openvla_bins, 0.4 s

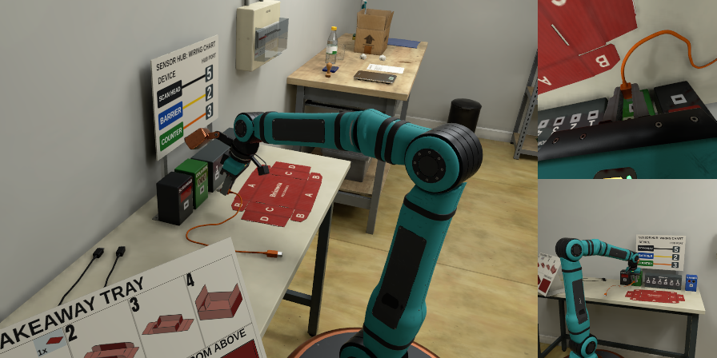R -127 29 1464, -37 76 53, -35 41 -84, 16. Base. Camera 767, 5 -89 -45

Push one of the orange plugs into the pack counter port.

116 130 133 128 128 128 0 128 128 128
